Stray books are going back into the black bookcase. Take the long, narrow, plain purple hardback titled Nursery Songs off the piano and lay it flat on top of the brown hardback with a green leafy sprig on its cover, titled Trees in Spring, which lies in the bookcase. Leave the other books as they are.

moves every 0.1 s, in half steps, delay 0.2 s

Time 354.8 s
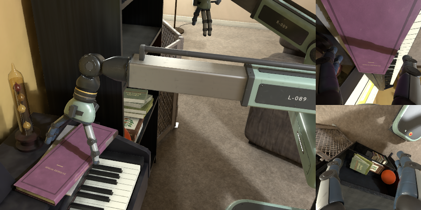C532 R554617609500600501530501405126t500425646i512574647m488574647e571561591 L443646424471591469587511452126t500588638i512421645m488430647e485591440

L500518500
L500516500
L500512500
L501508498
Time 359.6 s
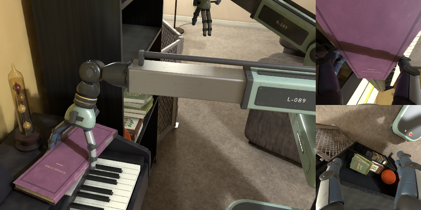C532 R554617609500600502530501405126t500425646i512574647m488574647e571561591 L443651424472591469587511452123t500577644i512434647m488439647e485595441

L503488499
L503486499
L500484500
L500486500
L500486500
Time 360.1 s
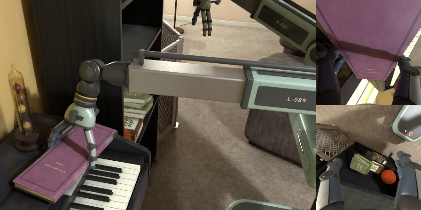C532 R554617609500600502530501405126t500425646i512574647m488574647e571561591 L443650424471591469587511452123t500577644i512434647m488439647e485594440

L503484499
hold
L503488499
hold
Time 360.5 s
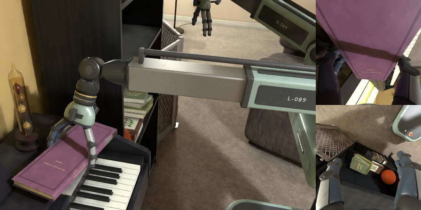C532 R554617609500600502530501405126t500425646i512574647m488574647e571561591 L443648424471591469587511452123t500577644i512434647m488439647e485593440

hold
hold
hold
L500494500
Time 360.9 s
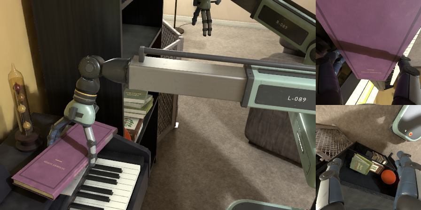C532 R554617609500600502530501405126t500425646i512574647m488574647e571561591 L443647424471591469587511452123t500577644i512434647m488439647e485592440

L500492500
L502490501
L503488499
L503486499
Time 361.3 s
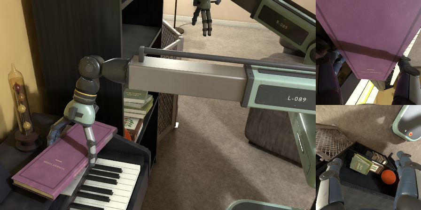C532 R554617609500600502530501405126t500425646i512574647m488574647e571561591 L443647424471591469587511452123t500577644i512434647m488439647e485592440

L503486499
L503488499
L501488498
L501488498
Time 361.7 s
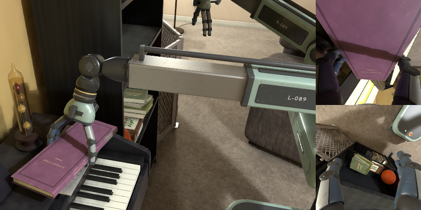C532 R554617609500600502530501405126t500425646i512574647m488574647e571561591 L443646424471591469587511452123t500577644i512434647m488439647e485591440

L501488498
L501488498
L503486499
L502486501
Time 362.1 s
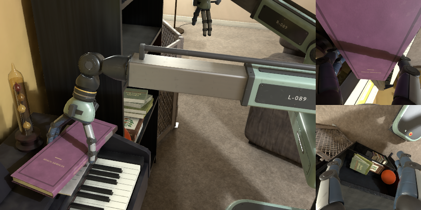C532 R554617609500600502530501405126t500425646i512574647m488574647e571561591 L443645424471591469587511452123t500577644i512434647m488439647e485590440

L502488501
L502490501
hold
hold
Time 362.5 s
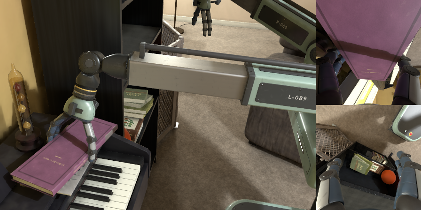C532 R554617609500600502530501405126t500425646i512574647m488574647e571561591 L443644424471591469587511452123t500577644i512434647m488439647e485589440

hold
L503494499
L506494501
L511492502
L517492503500502500500
L524492503
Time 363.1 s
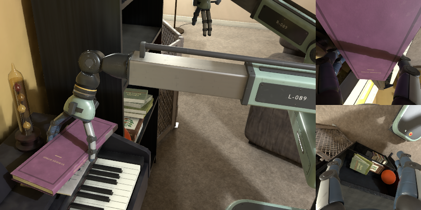C532 R554617609500600502530501405126t500425646i512574647m488574647e571561591 L443643424471591469587511452123t500577644i512434647m488439647e485589440

L530494504
L535492507500502500500
L539490509
L547488512500504500500
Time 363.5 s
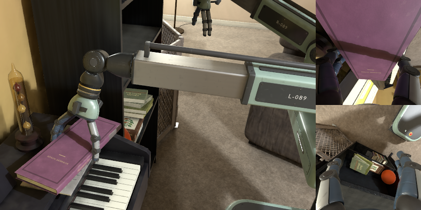C532 R554617609500600502530501405126t500425646i512574647m488574647e571561591 L447643424471591470587511451123t500577644i512434647m488439647e488588440

L554488511
L559490515500504500500
L562492517
L569492521500504500500
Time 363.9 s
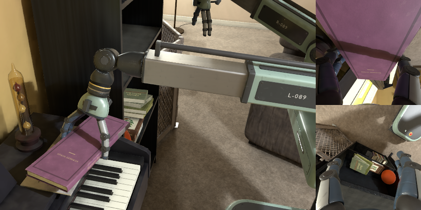C532 R554617609500600502530501405126t500425646i512574647m488574647e571561591 L453642426470591470586511450123t500577644i512434647m488439647e496588441

L574490524
L576488529501504498500
L573486530501504498500
L571486534500506500500
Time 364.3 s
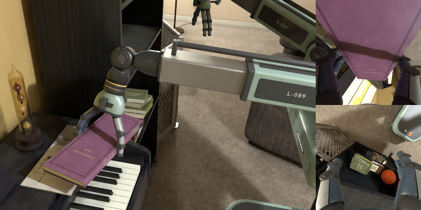C532 R554617609500600502530501405126t500425646i512574647m488574647e570561591 L464642429470591471585512448123t500577644i512434647m488439647e507587443

L570488535
L568492539500506500500
L564496537
L562498540501506498500
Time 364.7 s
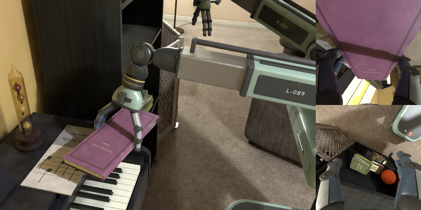C532 R554617609500600502530501405126t500425646i512574647m488574647e571561591 L476640435469591472583512446123t500577644i512434647m488439647e519586447

L562498540500508500500
L562498544500510500500
L561498546500510500500
L558500551498510499500
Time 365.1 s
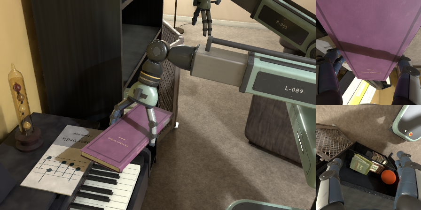C532 R554617609500600502530501405126t500425646i512574647m488574647e571561591 L486640441468591473581512443123t500577644i512434647m488439647e529586451

L554500554499508497500
L554502558501508498500
L554502561501510498500
L556502562500510500500
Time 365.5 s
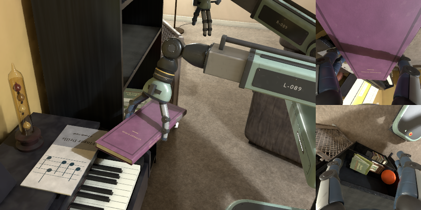C532 R554617609500600502530501405126t500425646i512574647m488574647e571561591 L496641449466591474578511439123t500577644i512434647m488439647e539587457

L555500564500510500500
L554500565500510500500
L551500566500510500500
L547500568500510500500
